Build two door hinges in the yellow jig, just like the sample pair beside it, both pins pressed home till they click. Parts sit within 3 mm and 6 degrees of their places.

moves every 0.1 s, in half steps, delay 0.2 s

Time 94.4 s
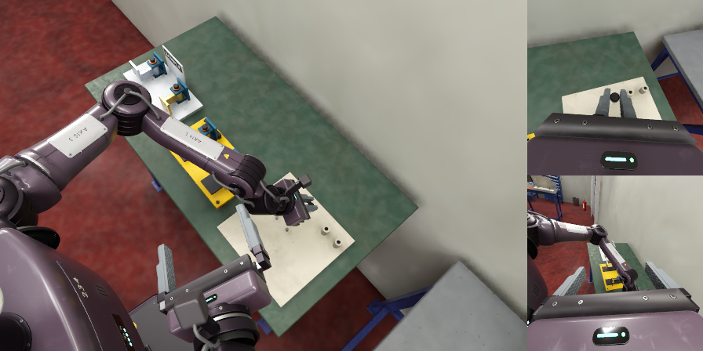C564 R485620282472536589587470539110e540650189 L542727335565571525536500407017e432654357

L411480567500480500500e426478524
L413480567500482500500
L415482565500482502500
L417482563500482502500
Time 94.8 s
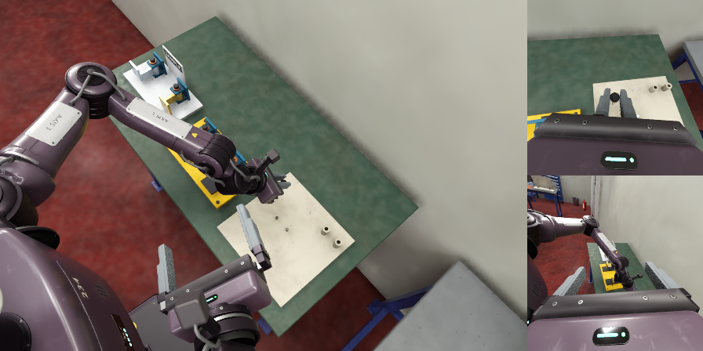C564 R485620282472536589587470539110e540650189 L525723348562571533547500412017e415650364

L426484556502484500500
L438488547502486500500
L443492543500488500500
L443496541500488500500
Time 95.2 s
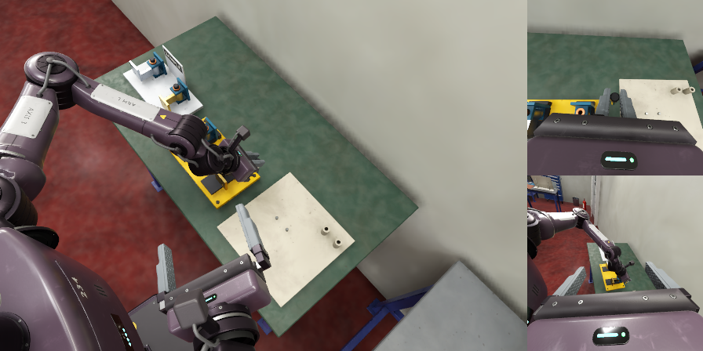C564 R485620282472536589587470539110e540650188 L507720363556572541559500419017e397647366

L443508541500490500500
L449520536500490500500
L464530525500492500500
L483532511
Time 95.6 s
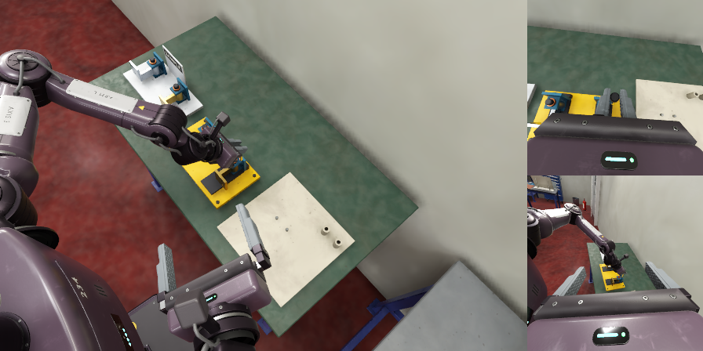C564 R485620282472536589587470539110e540650188 L494719372553571546566500425017e385645364

L494520502
hold
hold
hold
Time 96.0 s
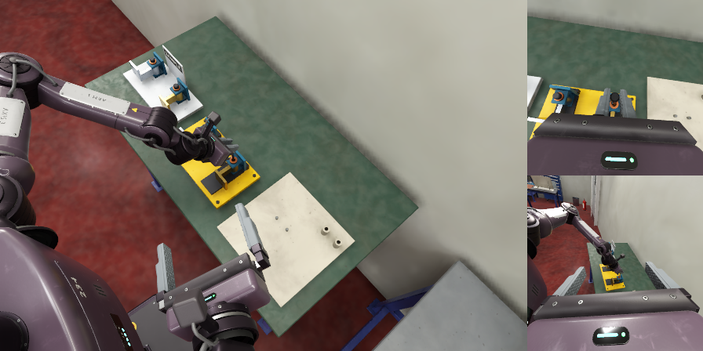C564 R485620282472536589587470539110e540650188 L488725378550572548569500428017e382646364

hold
hold
L502498496
hold
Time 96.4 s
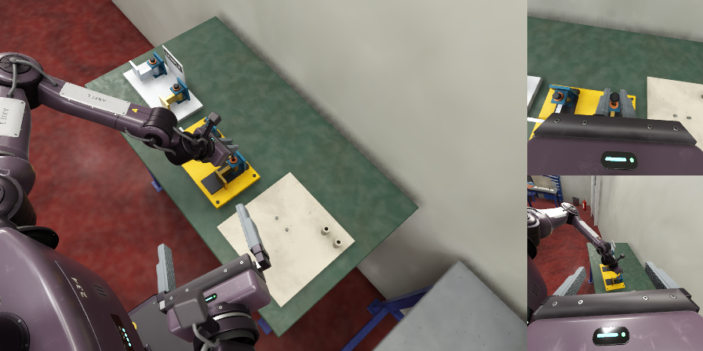C564 R485620282472536589587470539110e540650189 L488725377550572548569500428017e382646364

hold
hold
L498498496
hold
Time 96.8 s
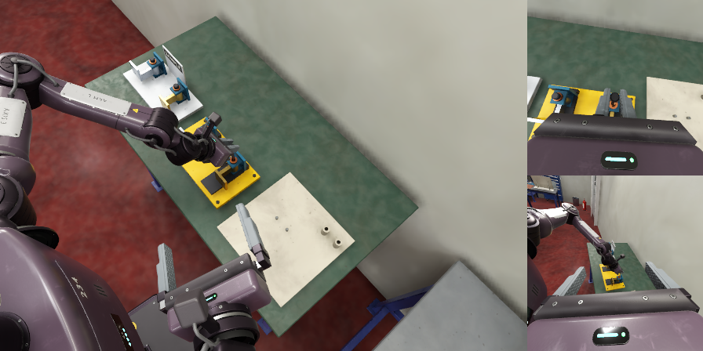C564 R485620282472536589587470539110e540650189 L488725377550572548569500428017e382647364

L498502498
L500508496498500502500
L500514496
L500516498
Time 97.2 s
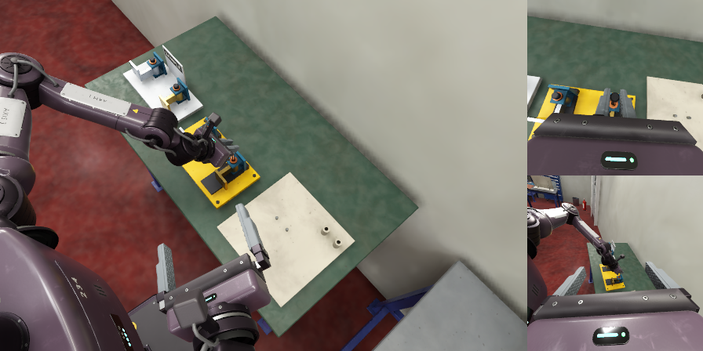C564 R485620282472536589587470539110e540650188 L488726377550572548569500428017e382647364

L498512498
hold
hold
hold
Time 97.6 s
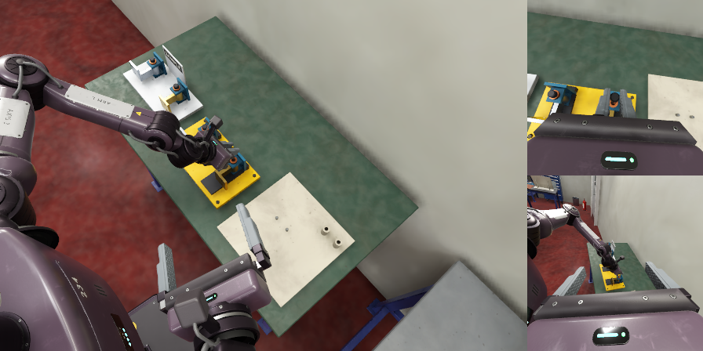C564 R485620282472536589587470539110e540650188 L488729377550573548569500428017e383648364

hold
L500512498e512500503
L500526498
L500526498
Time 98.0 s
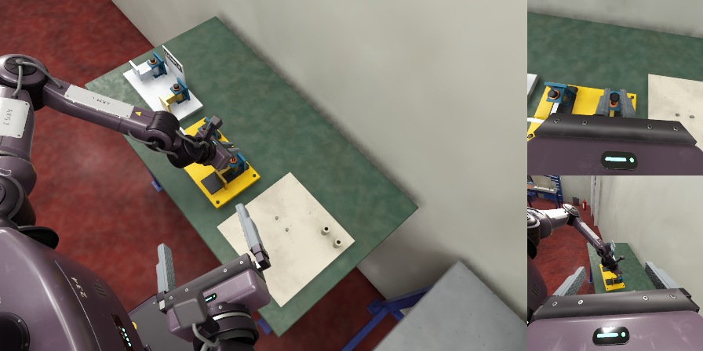C564 R485620282472536589587470539110e540650188 L488729377550572548569500428017e383648364

L498524496
L496524496
L496526496
L496530496
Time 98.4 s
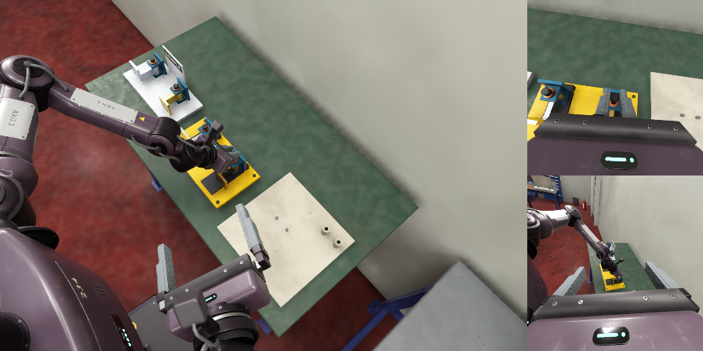C564 R485620282472536589587470539110e540650189 L488735377550572548569500428017e385649364

L496536496
L498534498
L496530498
L496528496
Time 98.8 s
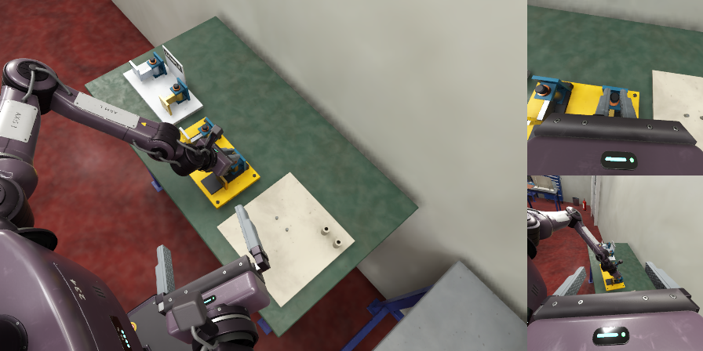C564 R485620281472536589587470539110e540650189 L488738377550571549570500428017e386650364

L496526496
L496522496
L496520496
L498518498
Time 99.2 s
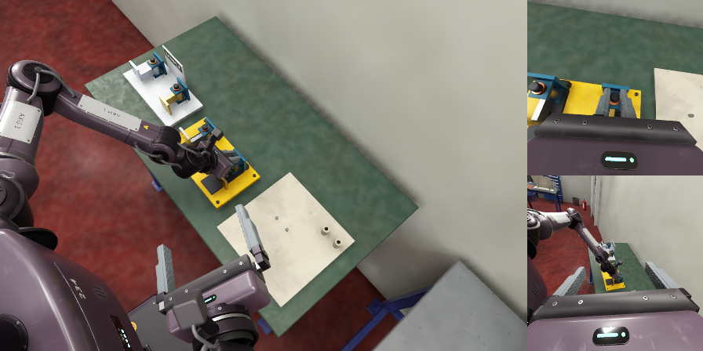C564 R485620282472536589587470539110e540650189 L488742377550571549570500428017e388652364

hold
L498506498
L498500498
L498498496
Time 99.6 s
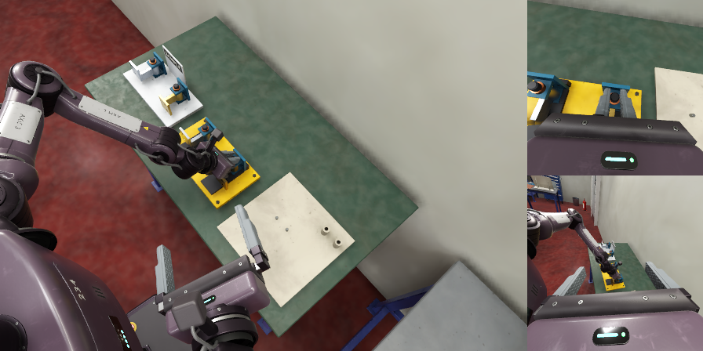C564 R485620282472536589587470539110e540650189 L488742377550571549570500428017e388652364

hold
hold
hold
hold
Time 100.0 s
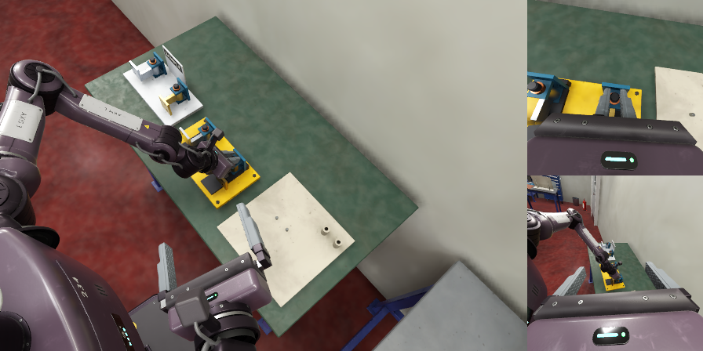C564 R485620282472536589587470539110e540650189 L488742377550572548569500428017e388652364

L498496498
L498498498500500500510
hold
hold
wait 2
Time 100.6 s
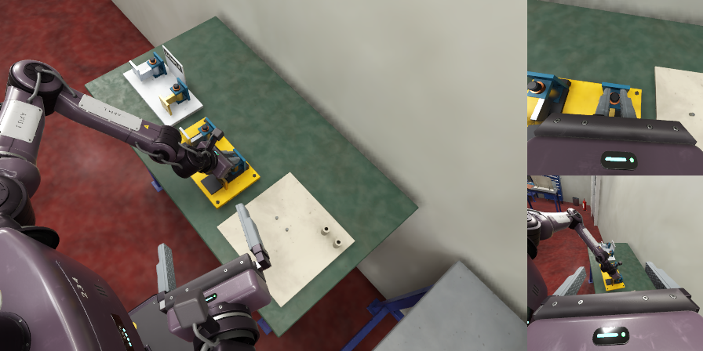C564 R485620282472536589587470539110e540650189 L488742377550572548569500428017e387652364

hold
L498488498
L496470496
L489462489
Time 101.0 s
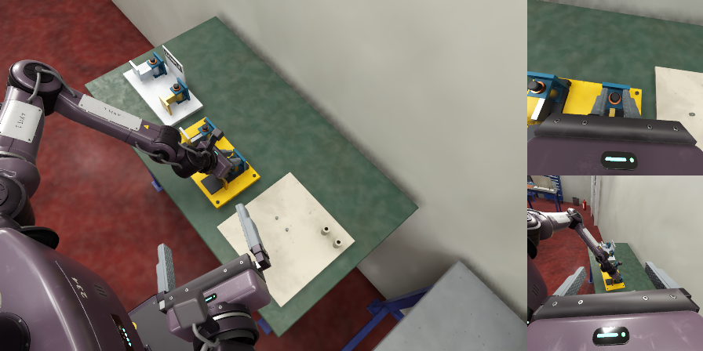C564 R485620282472536589587470539110e540650189 L488742377550572548569500428027e387652364

L478466480
L465468469500500500540
L448464456500500500540
L438460449500500500540
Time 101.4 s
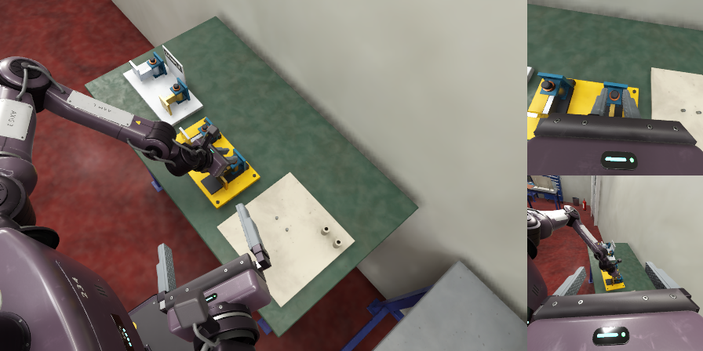C564 R485620282472536589587470539110e540650189 L486736375550572548569500428027e383649364

L435460445500500500539
L444464450
L457474463
L474484478
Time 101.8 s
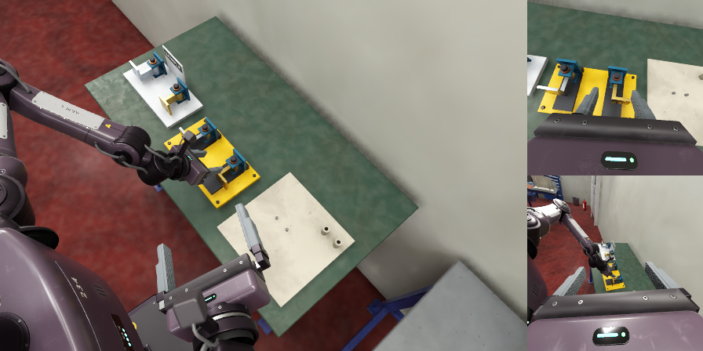C564 R485620282472536589587470539110e540650189 L472726363550572548569500428067e370645360

L489494489
hold
hold
hold
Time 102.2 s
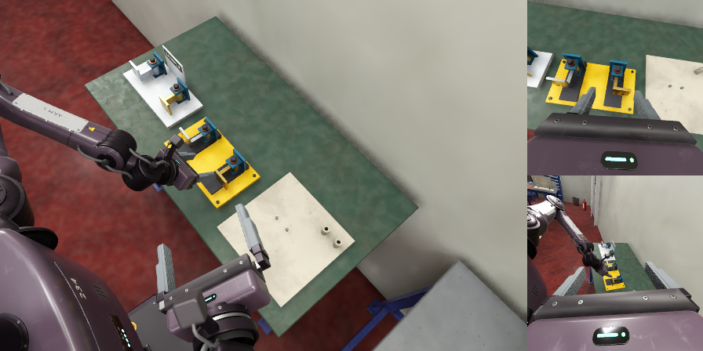C564 R485620282472536589587470539110e540650189 L467723359550572548569500428070e364643357

hold
hold
hold
hold
